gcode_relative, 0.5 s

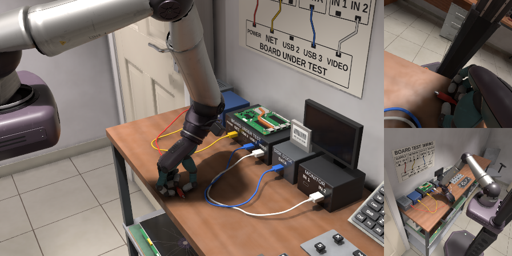R 388 -86 -3, -2 -21 -98, -100 9 0, 10, tips 17 29 107, 18 65 108, 7 43 74, -10 40 66, -22 39 60. Base. Camera 45 -872 637, 39 79 -47, 88 -47 -5

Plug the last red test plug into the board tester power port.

G91 G1 X-0.2 Y-0.2 Z-0.5 A0.0 B0.0 C0.0 S2.4
M100 (thumb) 0.3 5.0 -0.4
M100 (index) -0.4 -5.8 0.7
